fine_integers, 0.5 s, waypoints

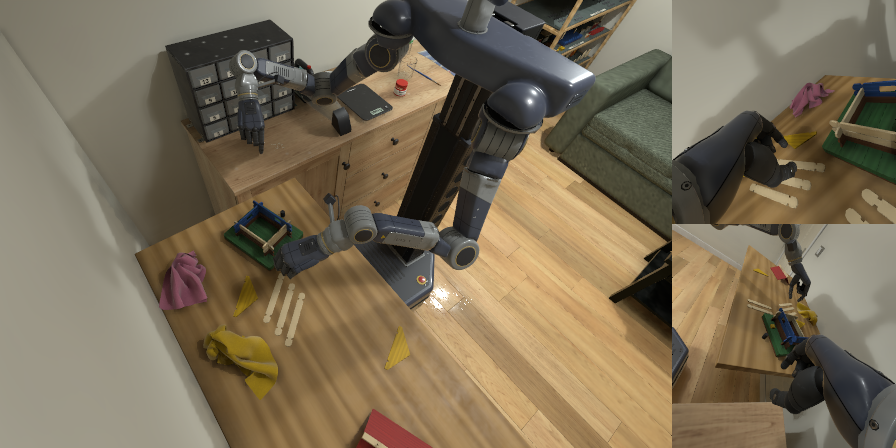R 465 -300 132, 5 15 -99, 34 93 16, 21, tips 15 22 124, 15 72 126, 6 43 74, -10 40 66, -21 39 60. L 595 110 104, 26 -16 -95, -93 21 -29, 14, tips 15 -26 124, 15 -67 125, 6 -44 74, -10 -40 66, -21 -39 59. Base. Camera 777 496 904, -37 -44 -82, -83 55 8
46511,-29966,13247,5431,30592,2451,2101,1532,2173,12441,1522,7201,12589,639,4348,7411,-1015,4016,6620,-2117,3866,5960,59513,10953,10425,-18608,23567,-4471,1415,1489,-2637,12436,1486,-6695,12503,610,-4409,7408,-993,-4011,6577,-2119,-3906,5929,0,0,0

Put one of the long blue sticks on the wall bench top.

46513,-30002,13232,5431,30590,2449,2076,1540,2177,12442,1513,7211,12586,635,4342,7414,-1023,3972,6618,-2087,3869,5965,55829,-4569,11788,-24953,18622,-1117,1435,1473,-2658,12434,1441,-6722,12525,599,-4399,7361,-998,-4014,6539,-2090,-3909,5940,3,0,0
